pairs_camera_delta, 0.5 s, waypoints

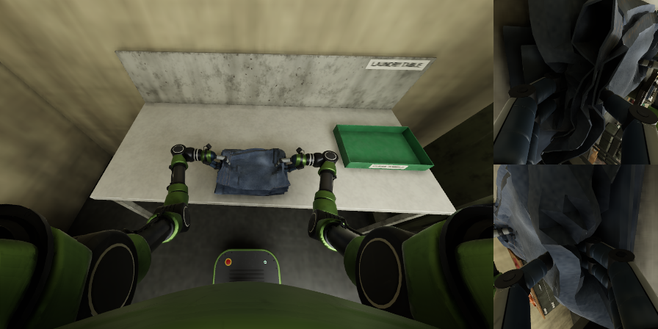R 178 15 890, -73 29 62, 68 46 58, 8, tips 0 -22 145, 12 2 146, -12 4 147. L -113 4 894, 73 37 57, 68 -39 -62, 12, tips 0 22 145, 12 -7 145, -12 -7 146. Base. Head 0 57. Camera 831, 0 -54 -84

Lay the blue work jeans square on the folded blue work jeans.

R: position x=+0 y=-4 z=-9 rotation rx=-0.4 ry=+0.3 rz=-0.2 grip=-8 thumb thumb_x=+0 thumb_y=+16 thumb_z=-5 index index_x=+0 index_y=-11 index_z=-6 middle middle_x=+0 middle_y=-11 middle_z=-5 | L: position x=+3 y=+1 z=-7 rotation rx=-0.5 ry=-0.2 rz=+0.1 grip=-12 thumb thumb_x=+0 thumb_y=-17 thumb_z=-5 index index_x=+0 index_y=+7 index_z=-4 middle middle_x=+0 middle_y=+8 middle_z=-3 | base forward=+0 left=+0 turn_left=+0.0 | head pan=+0.2 tilt=+0.0
